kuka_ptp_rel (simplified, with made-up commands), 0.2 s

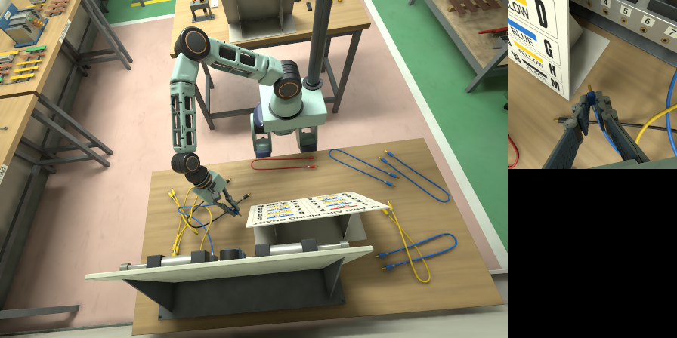R joints 90 52 60 104 -22 47 -76, 447 -260 90, 29 35 -89, 76 -65 -1, 13. Torso joints 370. Base. Camera 737 -106 967, -46 -6 -89, 8 99 -11

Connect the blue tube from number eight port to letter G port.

PTP_REL {A1 -0.82, A2 -2.92, A3 -0.50, A4 0.21, A5 2.58, A6 -3.48, A7 6.48}
GRIP(0.0)
